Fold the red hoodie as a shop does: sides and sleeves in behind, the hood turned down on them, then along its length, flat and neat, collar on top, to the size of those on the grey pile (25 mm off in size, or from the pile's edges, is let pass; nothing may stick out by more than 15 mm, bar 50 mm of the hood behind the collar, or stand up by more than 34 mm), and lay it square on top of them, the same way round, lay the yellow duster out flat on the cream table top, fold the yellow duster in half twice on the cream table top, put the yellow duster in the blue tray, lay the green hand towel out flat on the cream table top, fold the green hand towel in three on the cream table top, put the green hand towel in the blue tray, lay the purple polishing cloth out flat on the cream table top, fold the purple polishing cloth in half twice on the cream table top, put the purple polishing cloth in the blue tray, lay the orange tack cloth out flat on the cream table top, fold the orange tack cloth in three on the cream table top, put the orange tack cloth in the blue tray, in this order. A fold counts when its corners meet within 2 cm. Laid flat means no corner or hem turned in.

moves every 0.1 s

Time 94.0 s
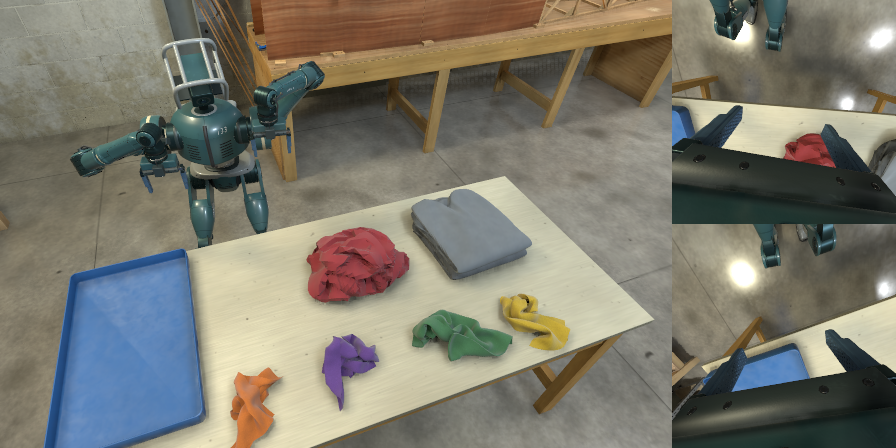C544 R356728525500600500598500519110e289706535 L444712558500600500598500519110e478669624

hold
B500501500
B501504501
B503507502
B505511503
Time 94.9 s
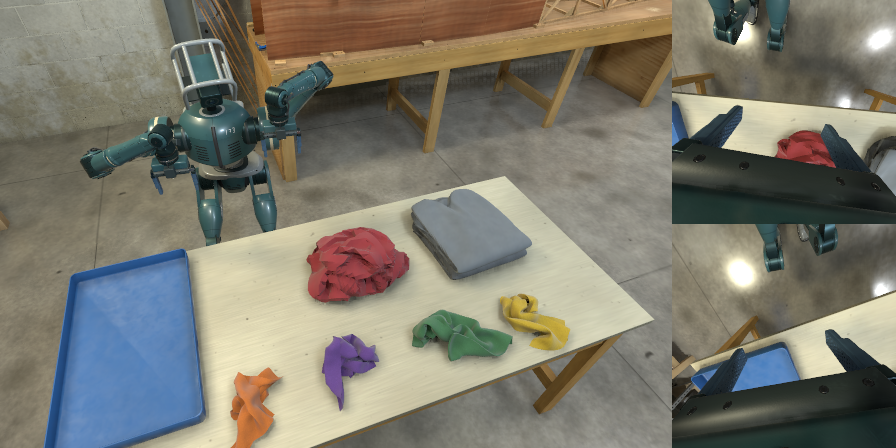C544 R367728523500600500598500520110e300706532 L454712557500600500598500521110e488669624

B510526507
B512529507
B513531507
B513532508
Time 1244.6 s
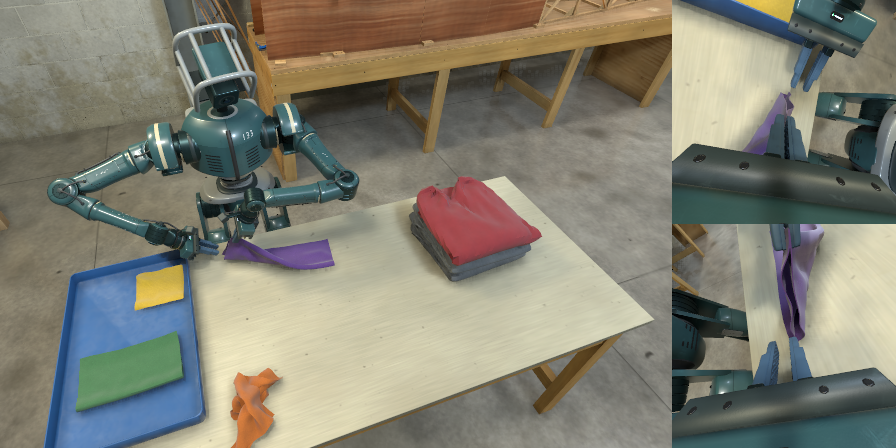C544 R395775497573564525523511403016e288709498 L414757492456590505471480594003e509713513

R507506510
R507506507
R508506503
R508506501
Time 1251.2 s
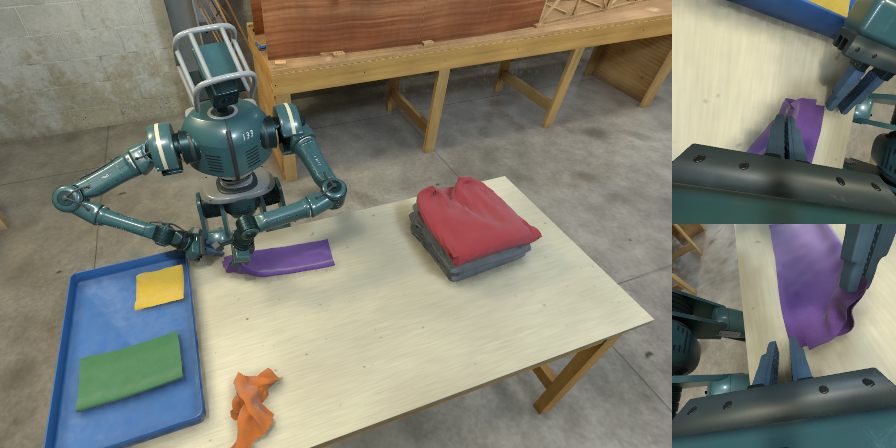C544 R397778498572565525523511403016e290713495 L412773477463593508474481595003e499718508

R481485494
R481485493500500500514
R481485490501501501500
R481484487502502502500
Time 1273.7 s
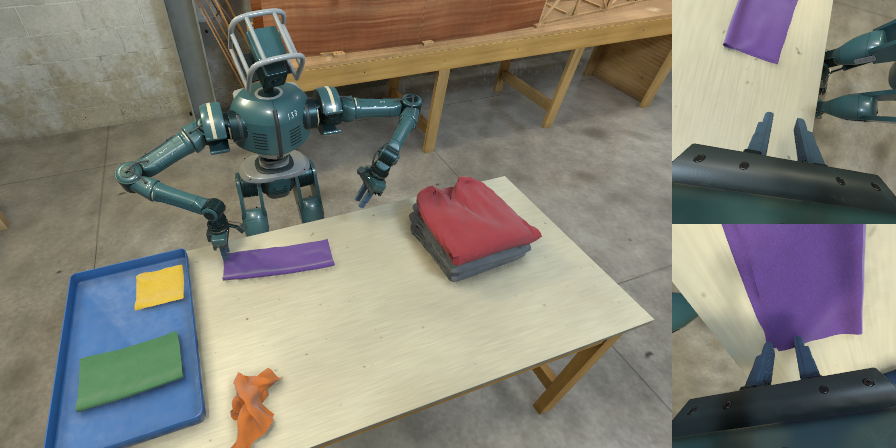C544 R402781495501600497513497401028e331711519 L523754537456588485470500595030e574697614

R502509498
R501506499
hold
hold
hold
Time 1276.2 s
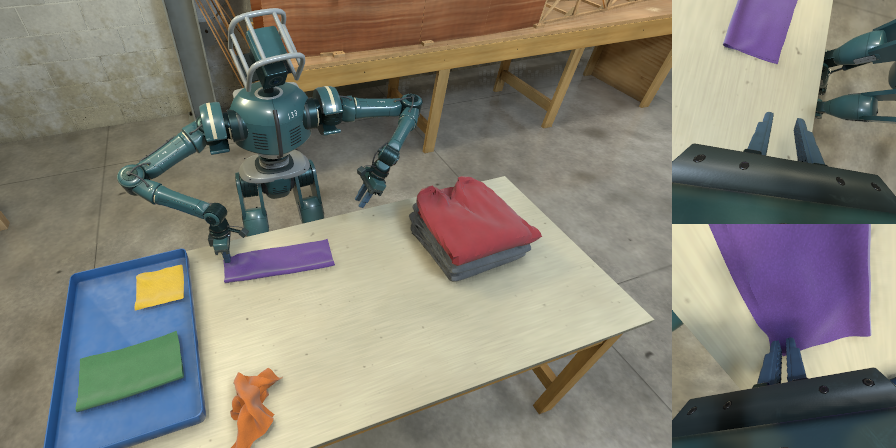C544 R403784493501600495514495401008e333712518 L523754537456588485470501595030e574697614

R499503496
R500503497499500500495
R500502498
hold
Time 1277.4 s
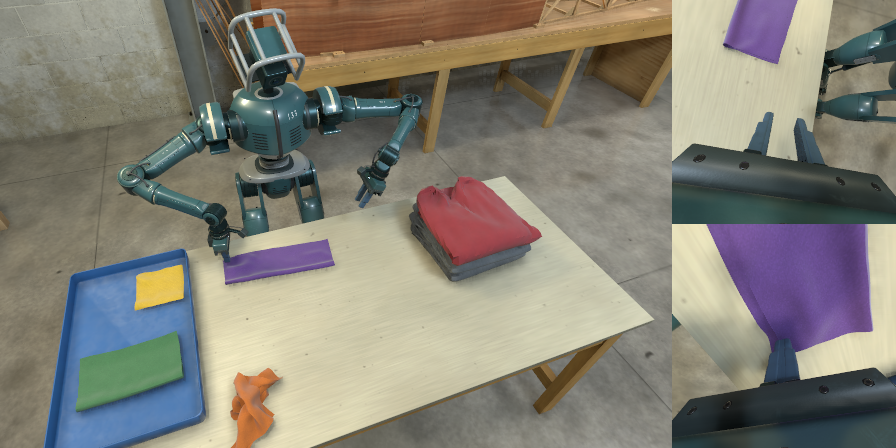C544 R403784492501600495514495401000e333712518 L523754537456588485470500595030e574697614

R500491501
R500489502
R501487502
R501486502
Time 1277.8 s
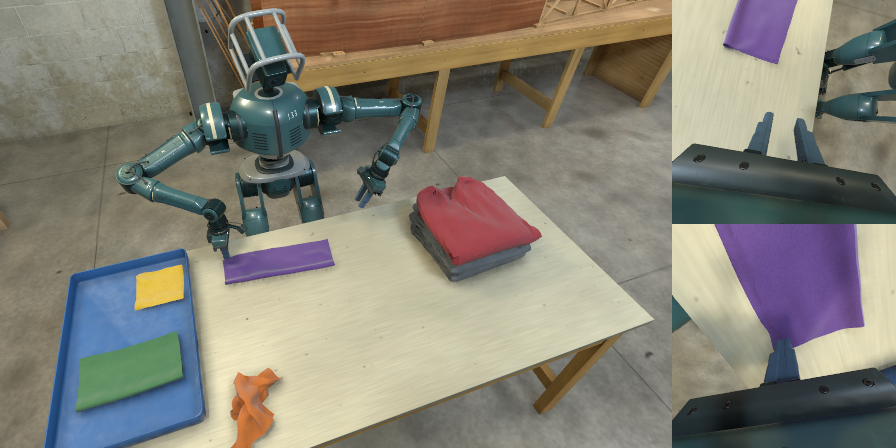C544 R403779492501600495514494401000e332710519 L523754537456588485470500595030e574697614

R501488503
R500493502
hold
hold
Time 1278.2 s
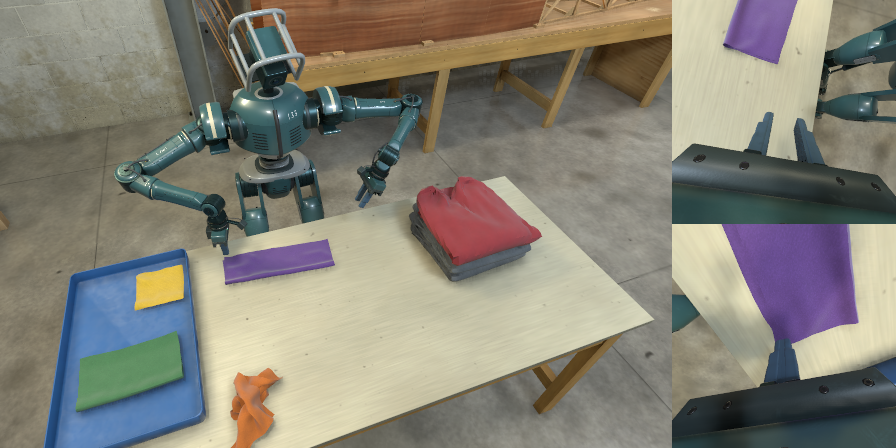C544 R403775493501600495513494401000e331709519 L523754537456588485470500595030e574697614

hold
hold
R501501499501499500530
R501502497501498500500
R501502497501498500500
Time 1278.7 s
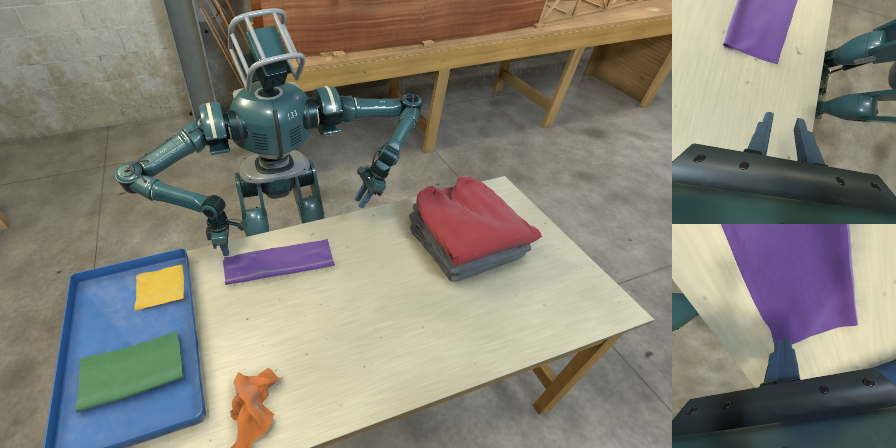C544 R403776492501600496515495401000e332709519 L523754537456588485470500595030e574697614

R501502498501498501500
R501502497502498501500
R501502497502498500500
R501502497501497500500
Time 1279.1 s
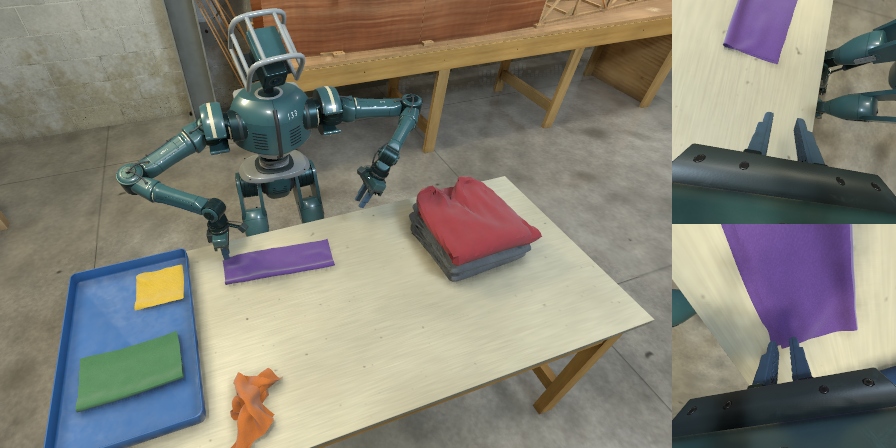C544 R404777491501600498519498402021e333710517 L523754537456588485470500595030e574697614

R501502497
R500501498501499500500
hold
R500500500
hold
R500501500
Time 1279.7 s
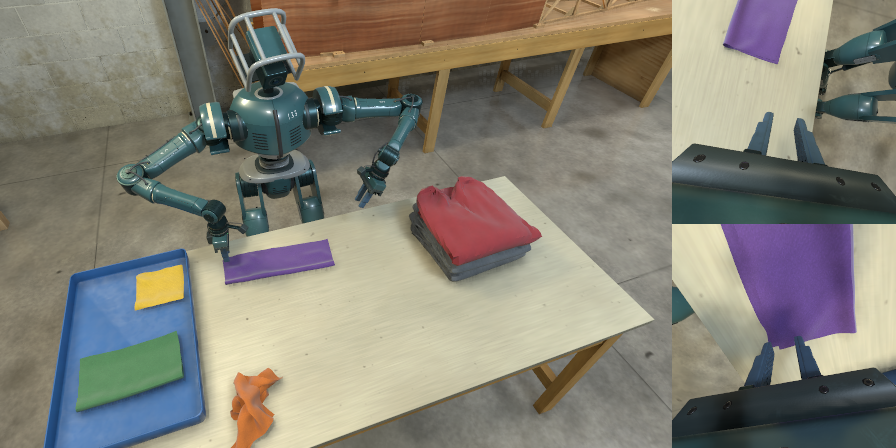C544 R404777490501600499520499402030e334710517 L523754537456588485470500595030e574697614

R498504500499498500500
R496508499499496500500
R495509499499495500500
R495509499499495500500
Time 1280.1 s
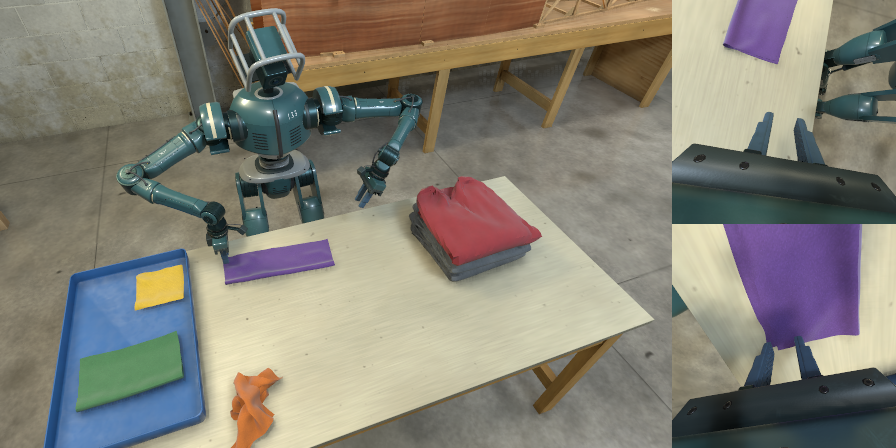C544 R402780490501600498525498403030e333711518 L523754537456588485470500595030e574697614

R497510499
R499510500
R500506500
R500502500
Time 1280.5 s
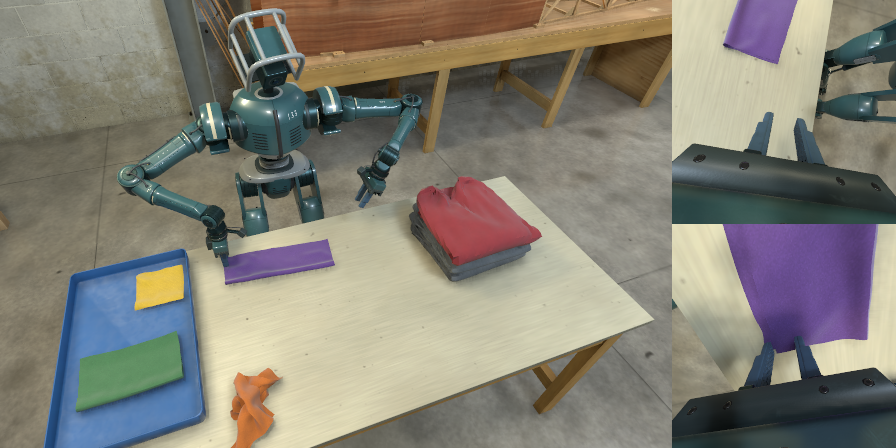C544 R402784490501600497527497404030e333712518 L523754537456588485470500595030e574697614

hold
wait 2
R500501500
R500502500
R500503500
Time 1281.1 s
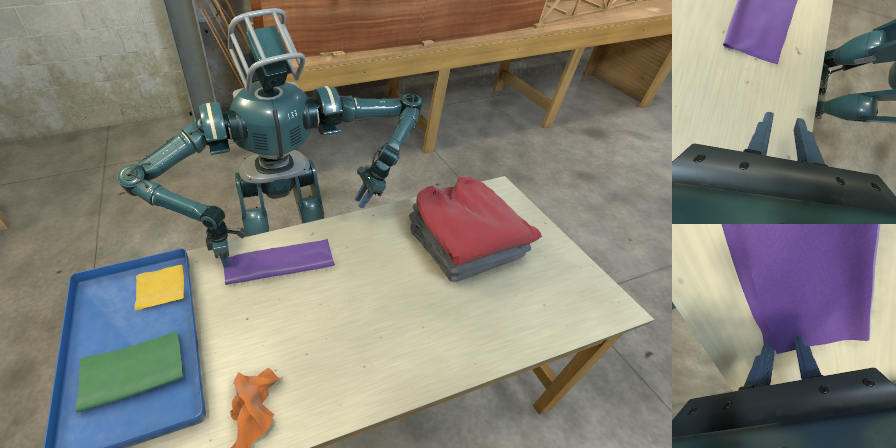C544 R402784490501600497527497404030e333712518 L523754537456588485470500595030e574697614

R500504500
R500504500
R500505500
hold
R500504500
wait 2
R500504500501500500500
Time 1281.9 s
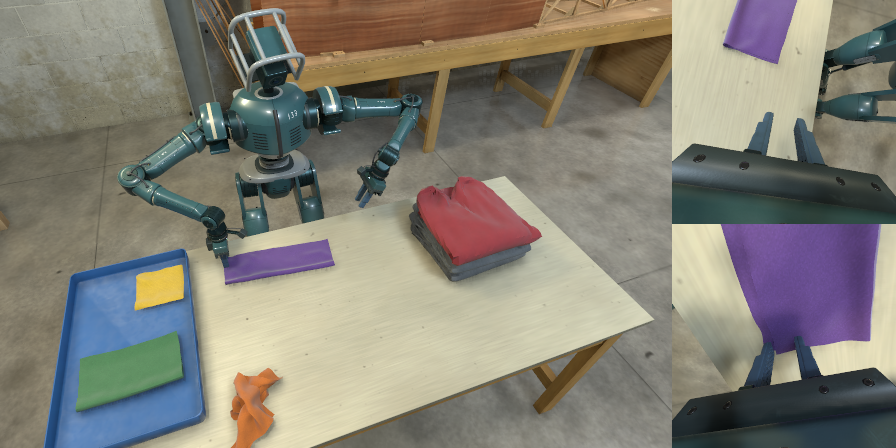C544 R402784490501600498527497404030e333712518 L523754537456588485470501595030e574697614

R500504500502500501500
R500503500503500501500
hold
R500504500
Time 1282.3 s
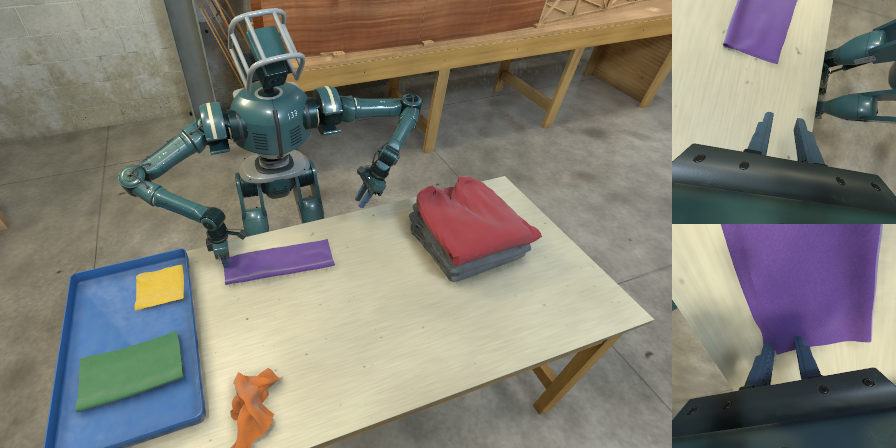C544 R402784490500600500527500404029e334712517 L523754537456588485470501595030e574697614

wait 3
R500504500500500500500
hold
R500504500500500500496
R500504499
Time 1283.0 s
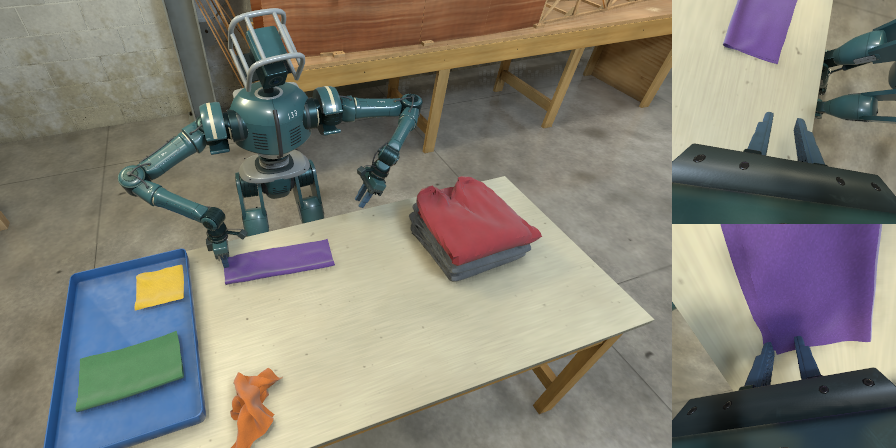C544 R402784490500600499527499404028e334712518 L523754537456588485470501595030e574697614

R500504499500500500492
R500504499
R500504499500500500497
R500504498
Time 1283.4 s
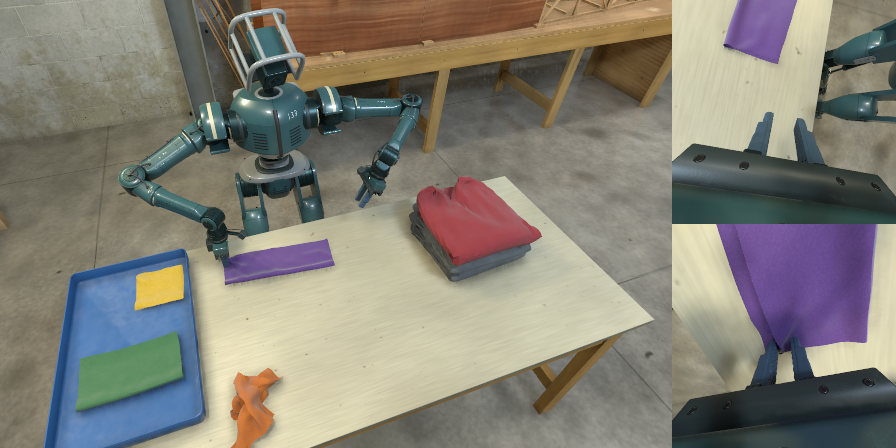C544 R402784489501600498527498404019e334712517 L523754537456588485470501595030e574697614

R500504498500500500494
R500504498
R500504498500500500496
hold
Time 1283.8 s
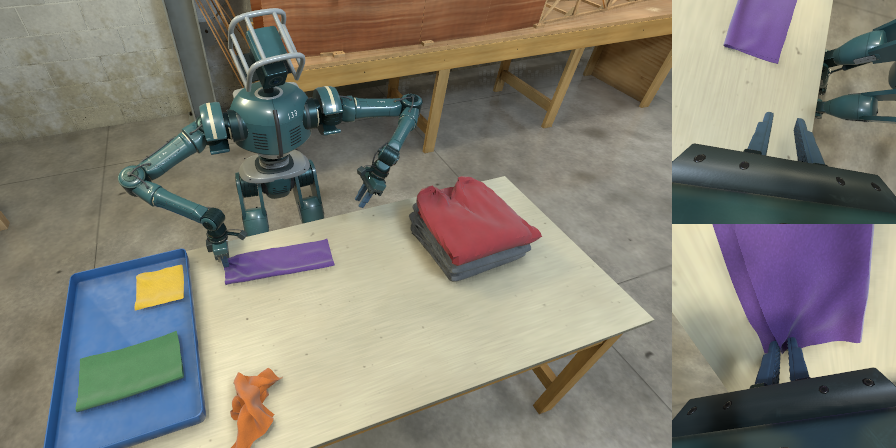C544 R402784488501600498527498404012e334712517 L523754537456588485470501595030e574697614

R500503498500500500495
R500504497
R500504497499500500497
R500504497
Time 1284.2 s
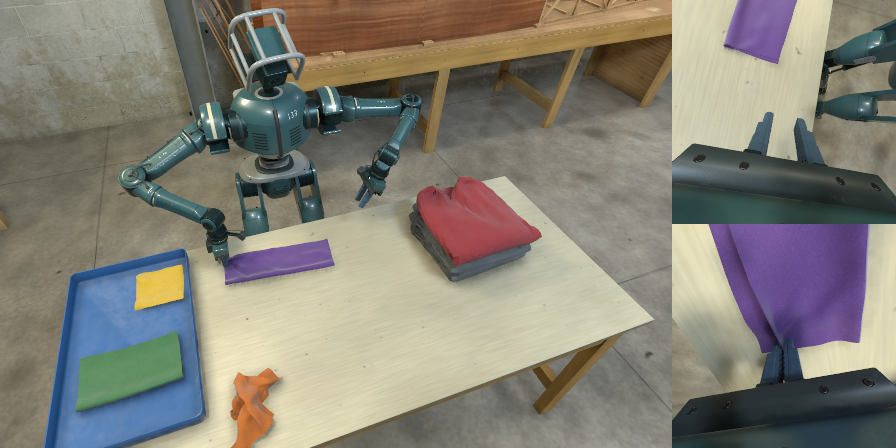C544 R402784487501600497527497404002e334713517 L523754537456588485470501595030e574697614

hold
R500504499
hold
hold
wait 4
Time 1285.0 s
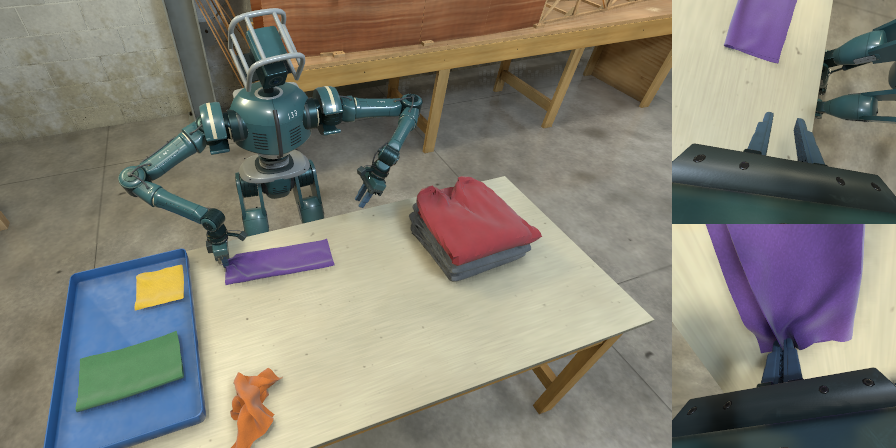C544 R402784487502600497527496404002e334713517 L523754537456588485470501595030e574697614

R499496501
R499489502
R500484502
R502483503
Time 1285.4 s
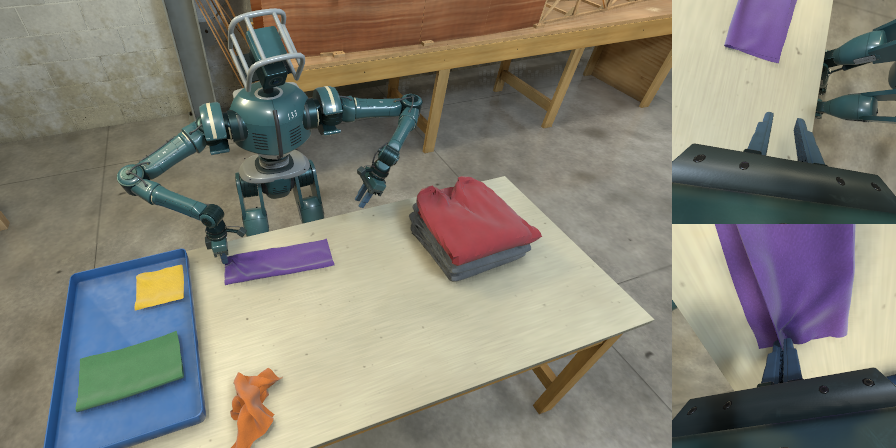C544 R402779487501600497527496404002e333711517 L523754537456588485470500595030e574697614

R502484504
R502484503
R504483500497500500500
R506482497495500499500
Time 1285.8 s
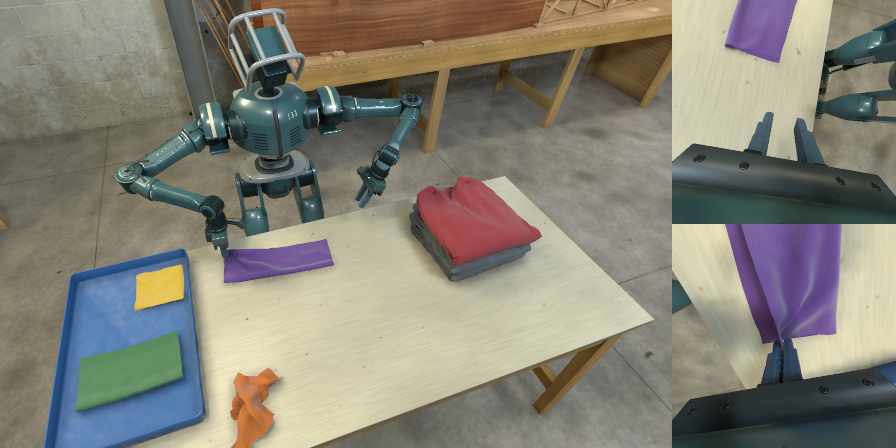C544 R404772488502600494527493404002e333709517 L523754537456588485470500595030e574697614

R506481496494500499500
R506480495494500499500
R506482493
R506483491
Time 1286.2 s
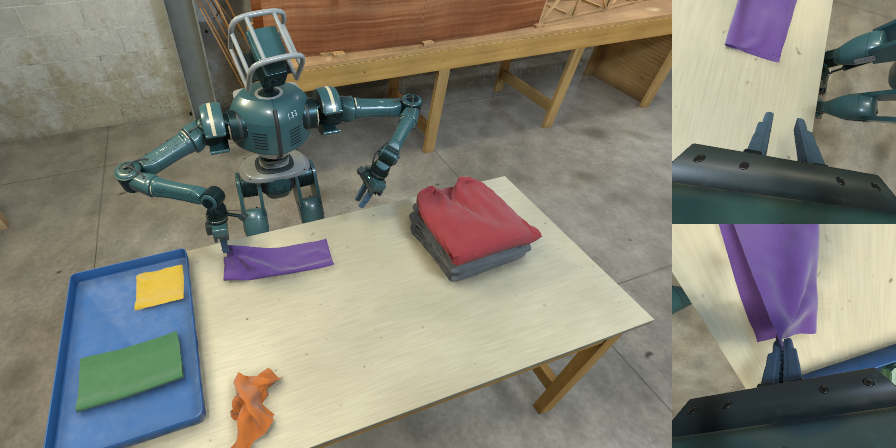C544 R407763486503599487527487405002e333707517 L523754537456588485470500595030e574697614

R508484491
R508485492
R505490495
hold
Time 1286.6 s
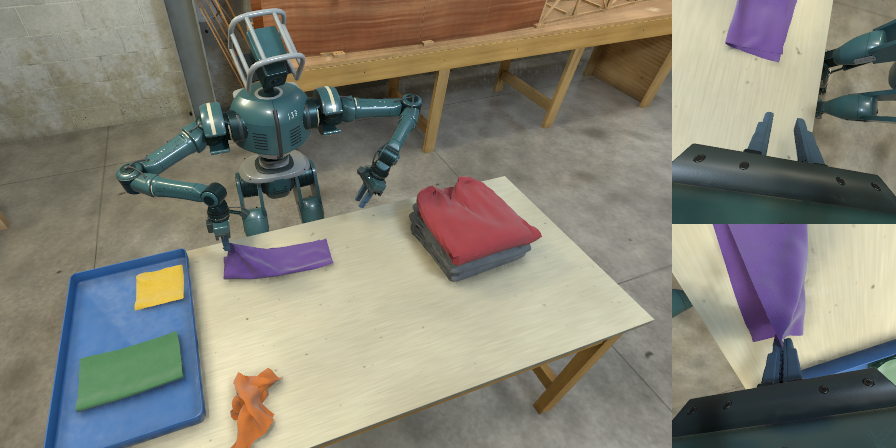C544 R409758483503599487527487405002e336706513 L523754537456588485470500595030e574697614

R500500500499500499500
hold
hold
R498504503
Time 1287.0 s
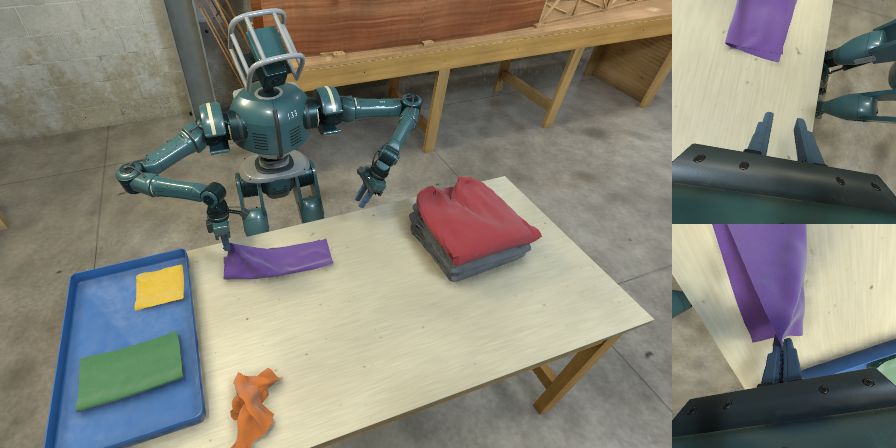C544 R409758483504599487527486405002e336706514 L523754537456588485470500595030e574697614

R497508507
R496510508
R495510508
R496510508500499500500
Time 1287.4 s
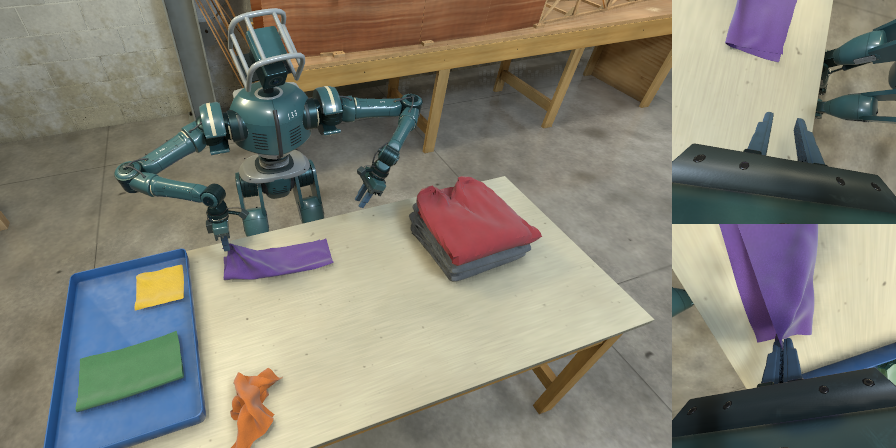C544 R407762486504599487527486405002e334707516 L523754537456588485470500595030e574697614

R496509507
R496511506499500500500
R496513506497500499500
R496513506496500499500
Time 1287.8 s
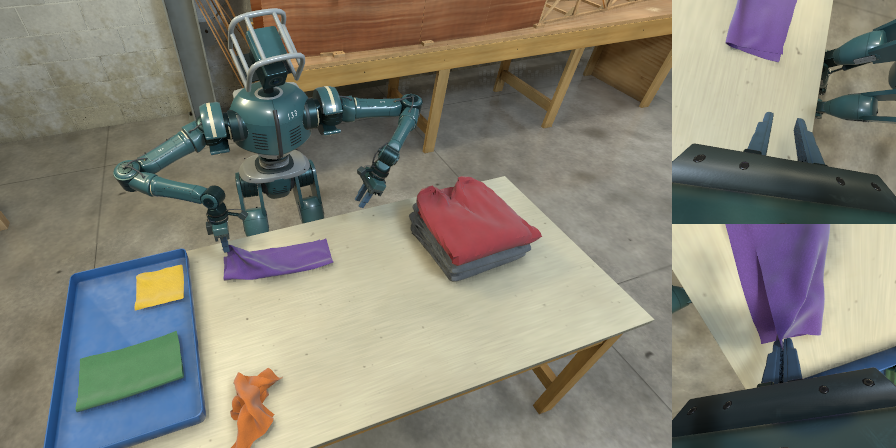C544 R405768489505599484527483405002e331708519 L523754537456588485470500595030e574697614

R496512505495500499500
R496513505495500498500
R496513506496500498500
R496515505
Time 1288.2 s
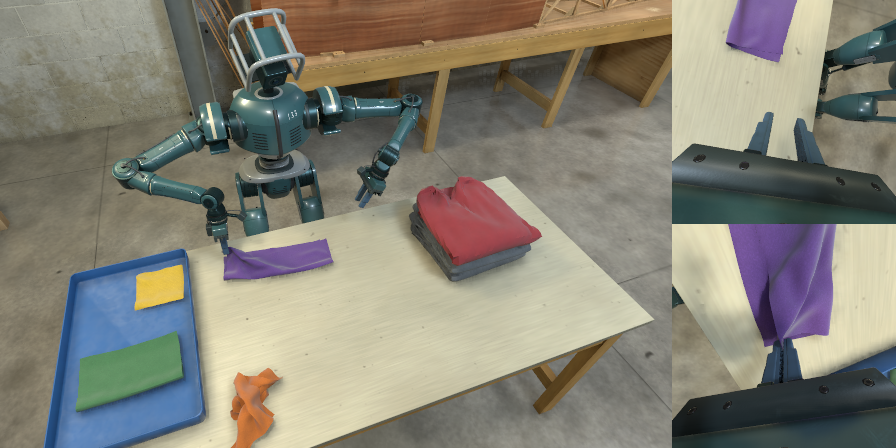C544 R404773491507597478527477407002e328709523 L523754537456588485470500595030e574697614

R496516503499500500500
R496516502
R496515502
R497509501
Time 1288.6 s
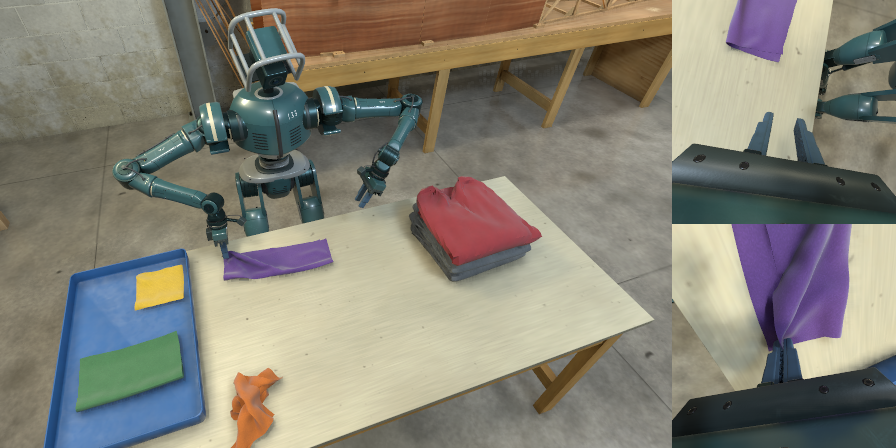C544 R402780493507597477527476407002e327710524 L523754537456588485470500595030e574697614

hold
hold
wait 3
R501499499
hold
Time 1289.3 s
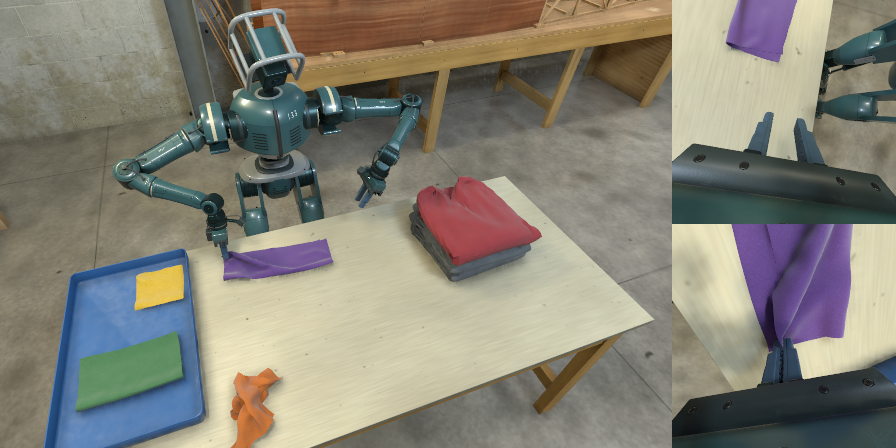C544 R402780492507597477527476407002e327710524 L523754537456588485470500595030e574697614

hold
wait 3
L494502496498506497500
L489504493497512495500
L486506491497514494500
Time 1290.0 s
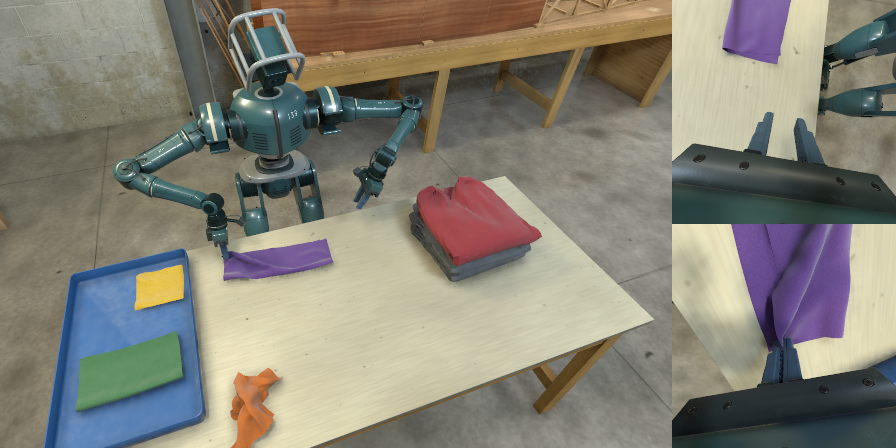C544 R402780492507597477527476407002e327710524 L521755535458590487478504598030e575698610

L487506491496514493500
L487505491496514493500
L486505491496514494500
L486505491497514494500
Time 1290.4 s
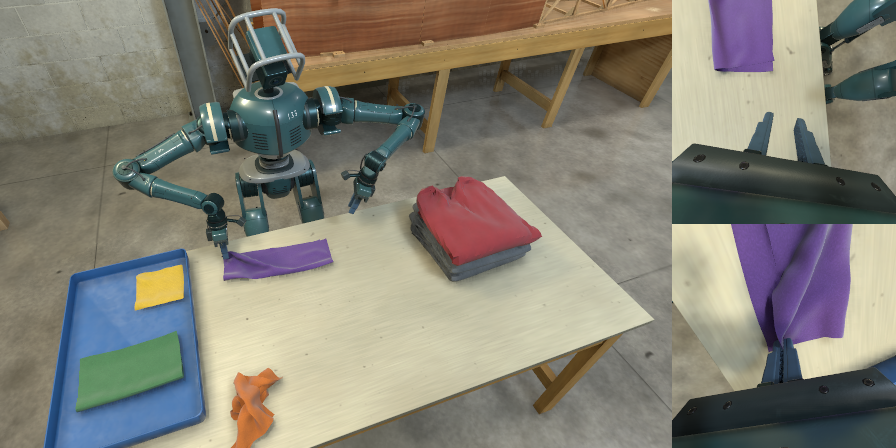C544 R402780492507597477527476407002e327710524 L515757531465593490501511599030e575700599

L487505492497514493500
L487505492496514493500
L487505492496514494500
L488505491496514494500
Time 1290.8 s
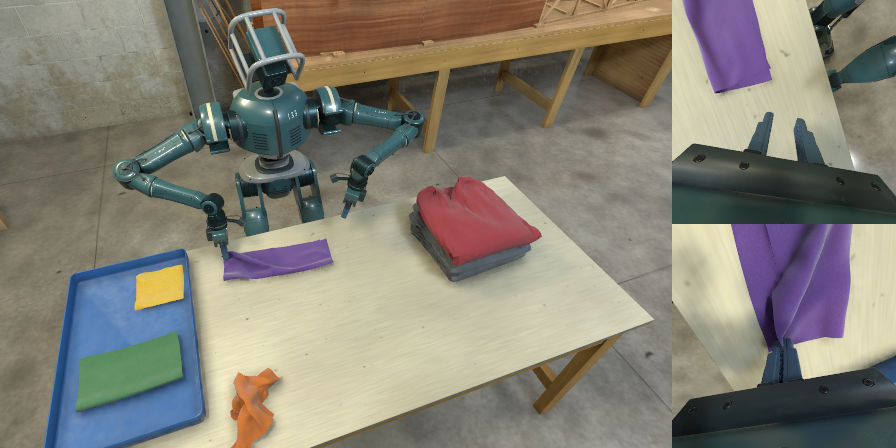C544 R402780492507597477527476407002e327710524 L509760527472596493524514596030e573702588

L489506491496514494500
L486508491497515494500
L484511492499516495500e490501472
L483512493500516495500
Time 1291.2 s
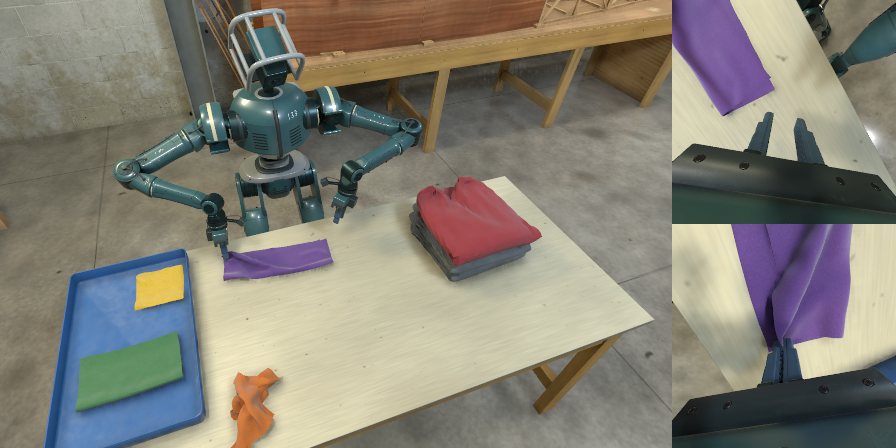C544 R402780492507597477527476407002e327710524 L502764523479598495547515587030e570703576

L484512492499516495500
L484512492499517495500
L485512492499517495500
L485512492499516495500
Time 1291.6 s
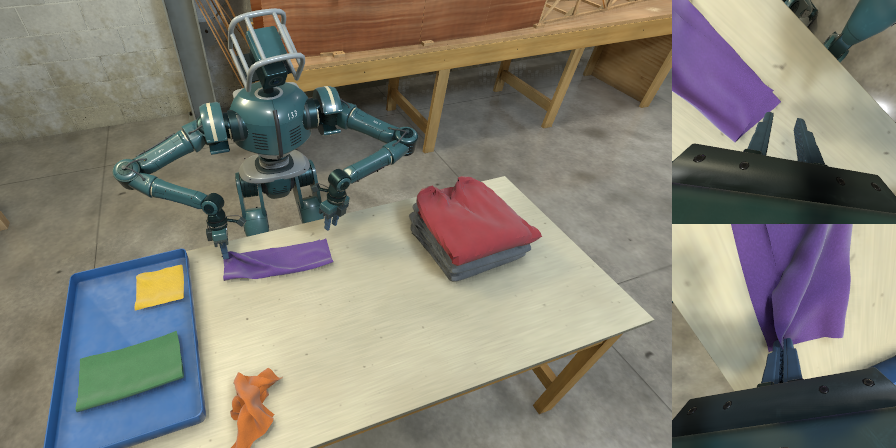C544 R402780492507597477527476407002e327710524 L495769520487599498569511572030e563705564

L485511492499516495500
L485511492499517495500
L485512491499517495500
L485512492499516495500
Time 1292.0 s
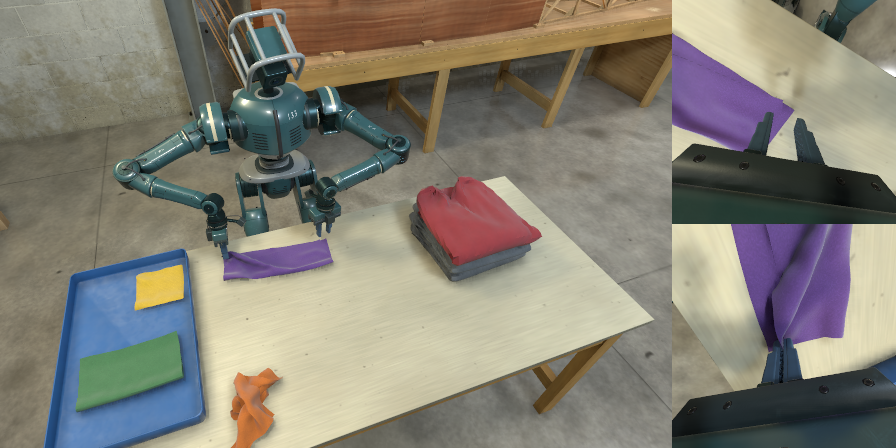C544 R402780492507597477527476407002e327710524 L489774516494600500585505552030e556707554

L486510493499515495500
L491506496499510497500
hold
R500500500
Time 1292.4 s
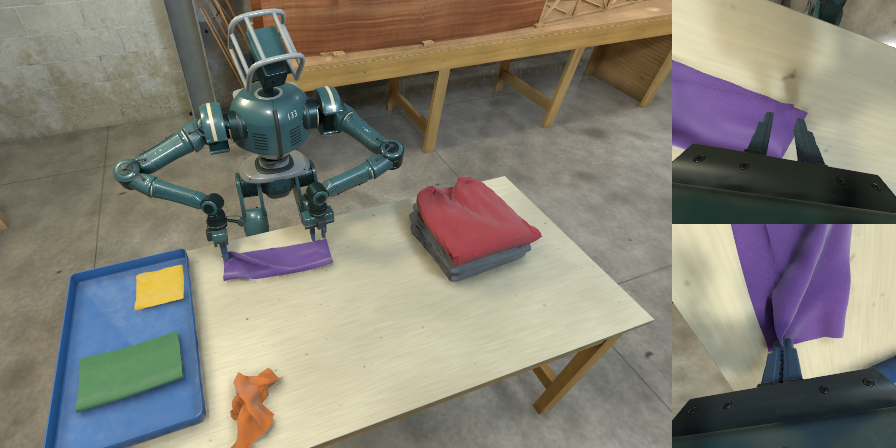C544 R402780492507597477527476407002e327710524 L485777514499600499592501538030e551708549

hold
hold
L499504500
L498508500
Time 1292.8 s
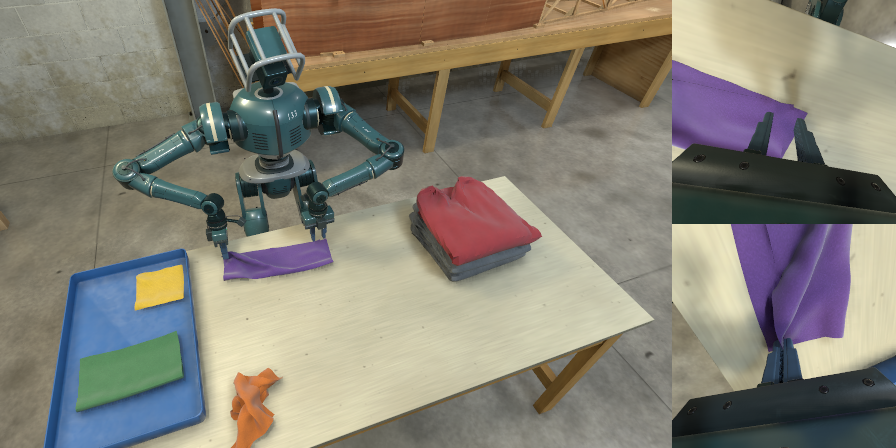C544 R402780492507597477527476407002e327710524 L485778514499600499592502538030e551708549

L498510500
L498510500
L498510500
L498509500500499500500
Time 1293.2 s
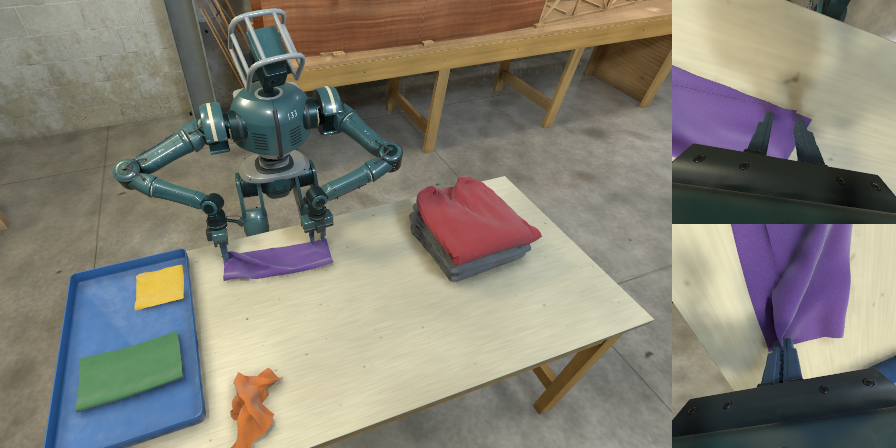C544 R402780492507597477527476407002e327710524 L484782514499600499592502538030e549711549

hold
L500501500
hold
L500500500
hold
L500502500
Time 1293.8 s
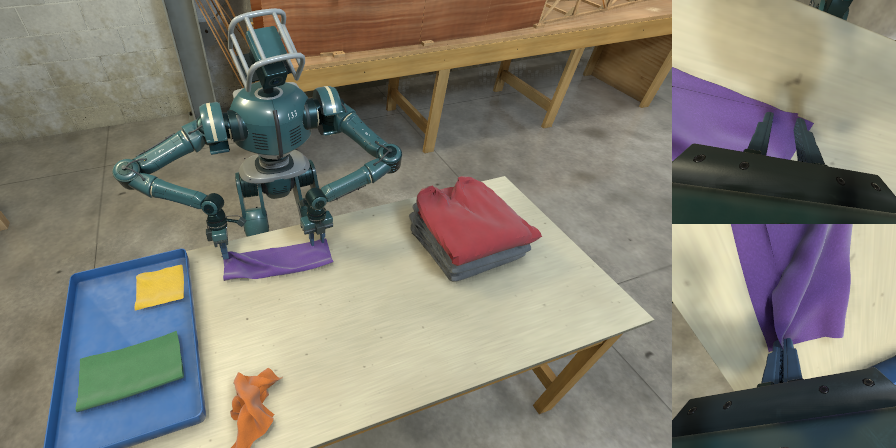C544 R402780492507597477527476407002e327710524 L484784514499600499592502539030e549711549

L500503500
L500504500
L500505500
hold
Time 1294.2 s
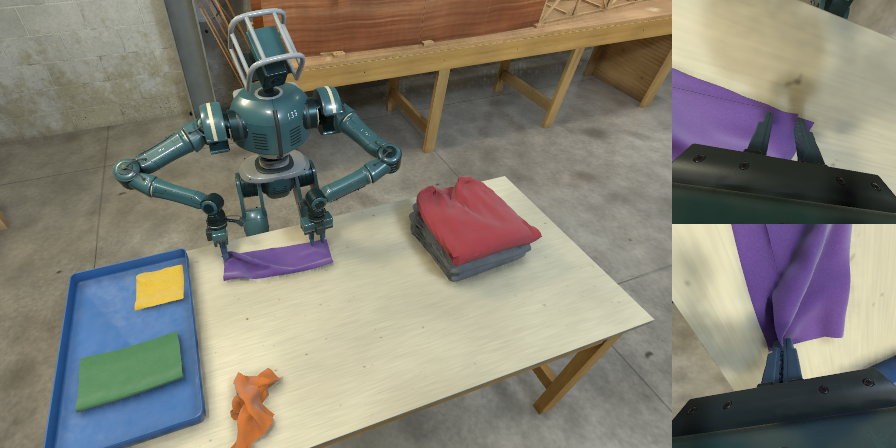C544 R402780492507597477527476407002e327710524 L484784514499600499592502539030e549712549

L500504500
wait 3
L500500500
L501498500501501501500
L503498500
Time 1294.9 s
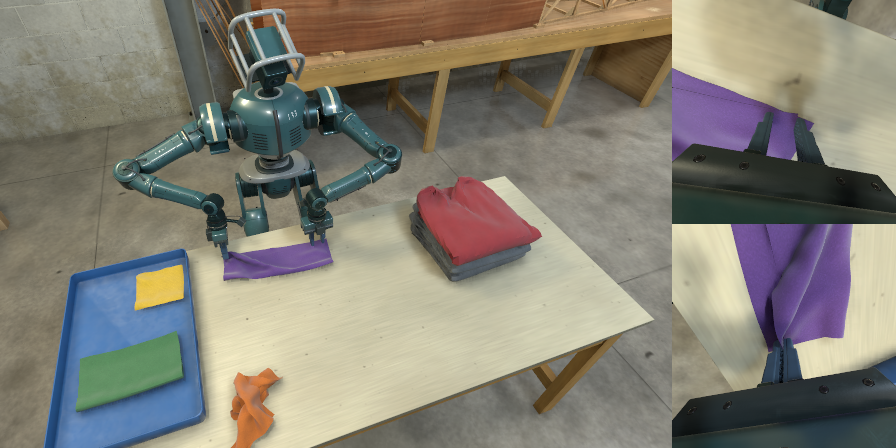C544 R402780492507597477527476407002e327710524 L484784514498600500592502538030e549712549

L504499501
L503502501
L501504500
hold
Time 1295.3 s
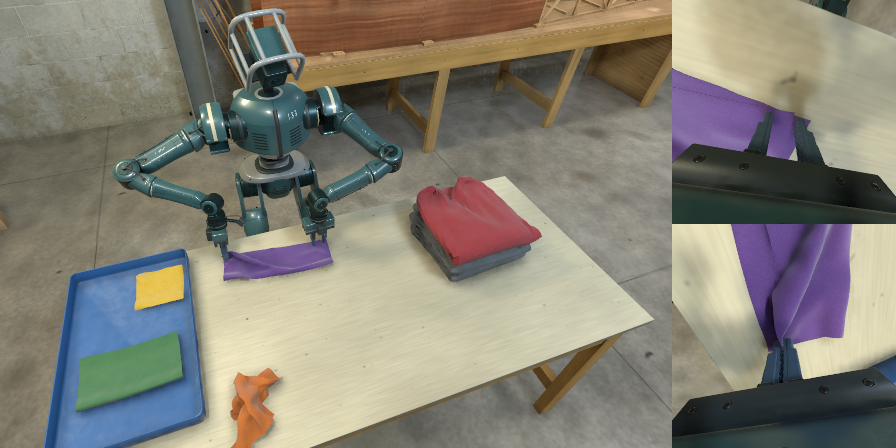C544 R402780492507597477527476407002e327710524 L485784514498600500592502538030e550712550

hold
hold
hold
hold
L500502500
L500503500
L500504500
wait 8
L499503500500500499495
hold
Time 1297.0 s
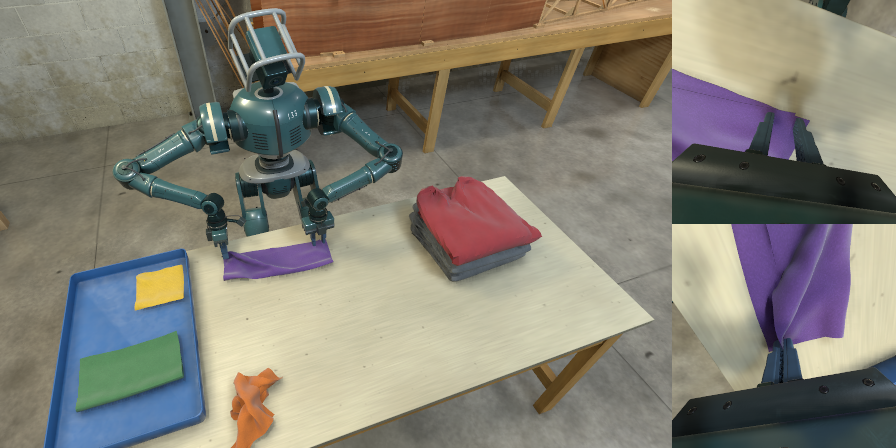C544 R402780492507597477527476407002e327710524 L484784514498600499592502538026e550712549

L498504499500500500492
hold
L499504500500500500496
L498504499
